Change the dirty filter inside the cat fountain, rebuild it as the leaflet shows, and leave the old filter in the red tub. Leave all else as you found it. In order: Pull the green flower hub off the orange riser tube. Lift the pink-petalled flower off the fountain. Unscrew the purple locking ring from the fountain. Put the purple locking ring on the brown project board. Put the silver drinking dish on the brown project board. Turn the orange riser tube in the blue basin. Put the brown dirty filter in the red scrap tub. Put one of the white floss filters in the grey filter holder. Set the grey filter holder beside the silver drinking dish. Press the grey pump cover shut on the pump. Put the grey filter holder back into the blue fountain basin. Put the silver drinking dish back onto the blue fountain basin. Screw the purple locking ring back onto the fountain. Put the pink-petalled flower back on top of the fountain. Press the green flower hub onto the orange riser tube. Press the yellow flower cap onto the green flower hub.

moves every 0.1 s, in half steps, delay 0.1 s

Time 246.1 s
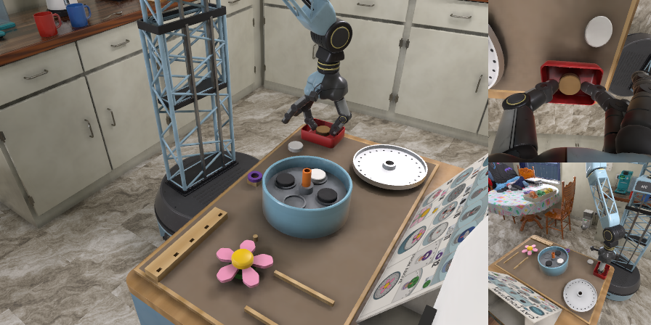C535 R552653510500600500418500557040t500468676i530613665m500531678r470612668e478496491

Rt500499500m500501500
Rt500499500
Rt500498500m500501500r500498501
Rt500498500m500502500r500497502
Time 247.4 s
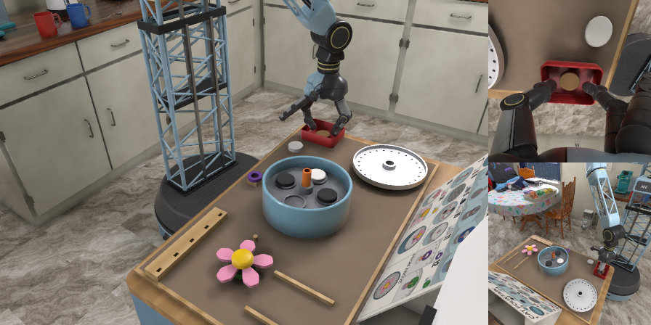C535 R552653510500600500418500557047t500464676i530623658m500534678r470622659e478496491

R500478500500498500500
R500472498500496500500
R498474498500494500500i500501499m500501500r500502498
R493478495502490500500
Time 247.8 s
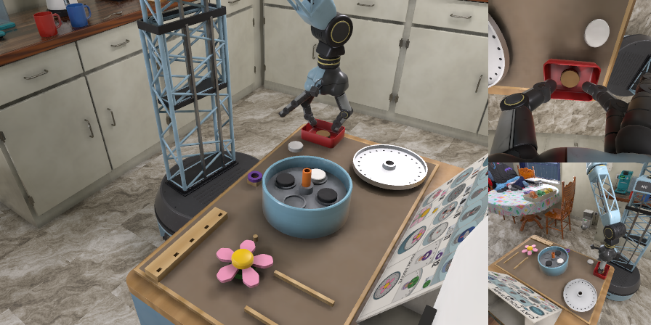C535 R552648510501600500417501555047t500464676i530624658m500534678r470623659e477492492

R483484491502484500500t500499500
R473486483500480500500m500501500r500503497
R461488479500480500500t500498500m500501500e465484502
R457492476500480500500
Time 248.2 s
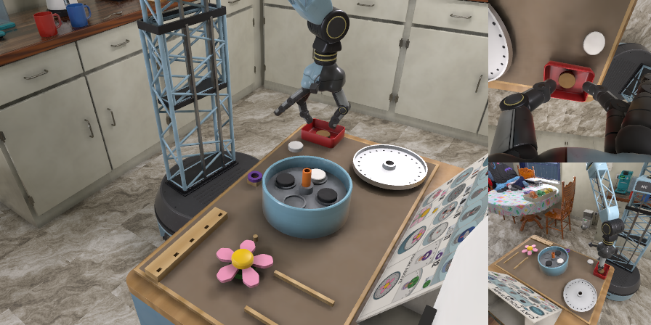C535 R547645507500600500410500544049t500463676i530624657m500535678r470622659e473488492

R457496476500480500500m500501500
R458500474500480500500r500504496
R459506479500480500500t500499500m500501500
R459508479500482502500m500501500
